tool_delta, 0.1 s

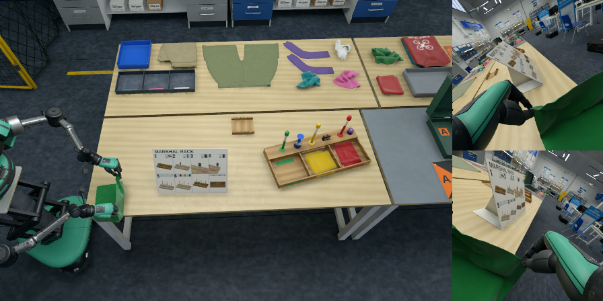R -588 1583 626, 19 96 23, 97 -21 10, 0, tips 13 41 126, 17 52 126, 6 45 63, -10 43 56, -22 42 51. L -610 1587 835, 23 96 -19, -97 21 -10, 0, tips 15 -40 125, 16 -53 126, 7 -45 63, -10 -43 56, -22 -42 51. Base. Camera 1725, 0 84 53, 100 0 0

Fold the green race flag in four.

R498482504496501498500t503514495i502487495m500499501r500500500l500500500 L499520504505500500500t501488496i502512495m500500500r500500500l500500500 B500500500
